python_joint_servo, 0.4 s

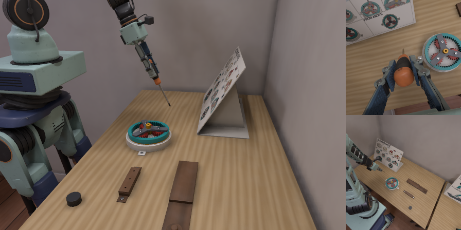R joints -48 14 -3 143 -72 17 -65, 347 211 222, 41 1 -91, -2 -100 -2, 31. Torso joints 448. Base. Camera 600 -701 466, -17 89 -42, 98 19 -1
arm.servo_j([-0.846, 0.240, -0.049, 2.491, -1.250, 0.295, -1.127])
arm.gripper.move(0.031)
torso.move(0.448)
base.move(0.000, 0.000, 0.000)

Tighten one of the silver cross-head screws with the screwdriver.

arm.servo_j([-0.293, 0.182, 0.271, 2.442, -0.462, 0.375, -2.134])
arm.gripper.move(0.020)
torso.move(0.450)
